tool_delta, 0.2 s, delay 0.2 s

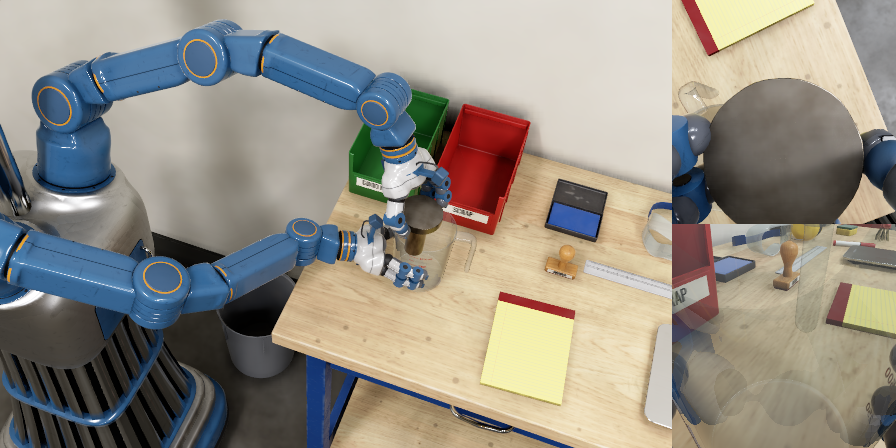R 181 1337 1012, 98 17 4, 4 0 -100, 101, tips 0 -62 118, 15 63 118, -15 61 119. L 170 1128 943, 32 91 -27, -64 0 -77, 68, tips 0 46 116, 15 -45 118, -17 -44 118. Camera 1404, 2 78 63, 100 -2 0

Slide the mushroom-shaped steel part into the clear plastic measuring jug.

R500500499500500500485t500518502i500484503m500486502 L461430507498500504485t500479496i499518497m504516496
